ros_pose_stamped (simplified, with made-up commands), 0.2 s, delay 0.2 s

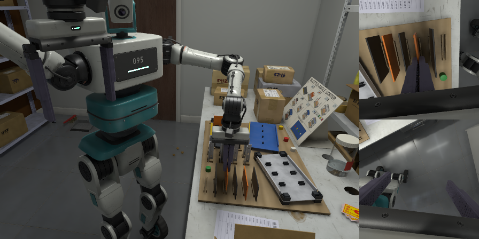R 371 -348 488, 0 0 -100, 0 -100 0, 128. L 480 125 108, 1 0 -100, -83 -55 -1, 3. Base. Camera 833 -583 684, -58 69 -44, 77 64 1
right_pose: {position: {x: 0.3710, y: -0.3477, z: 0.4882}, orientation: {x: -1.000, y: 0.000, z: 0.000, w: 0.000}}
right_gripper: {position: 0.1280}
left_pose: {position: {x: 0.4802, y: 0.1250, z: 0.1080}, orientation: {x: -0.881, y: 0.474, z: -0.006, w: 0.001}}
left_gripper: {position: 0.0028}
base: {forward: 0.0000, left: 0.0000, turn_left: 0.000}

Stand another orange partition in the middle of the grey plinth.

right_pose: {position: {x: 0.3707, y: -0.3475, z: 0.4884}, orientation: {x: -1.000, y: 0.000, z: 0.000, w: 0.000}}
left_pose: {position: {x: 0.4407, y: 0.1897, z: 0.1817}, orientation: {x: -0.937, y: 0.350, z: -0.002, w: 0.001}}
left_gripper: {position: 0.0000}
